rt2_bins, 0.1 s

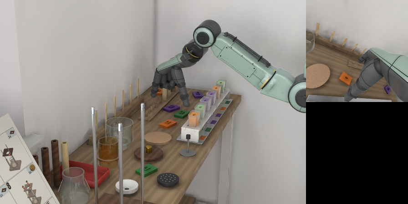R 423 393 99, 0 0 -100, 85 53 0, 81, tips 19 -12 148, 20 123 149, 8 52 89, -13 49 80. Base. Camera -1054 955 681, 88 -30 -35, -32 -95 1

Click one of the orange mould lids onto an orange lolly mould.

0 127 128 126 128 128 128 96 128 131 128 128 125 128 128 128 128 128 128 128 128 128 128
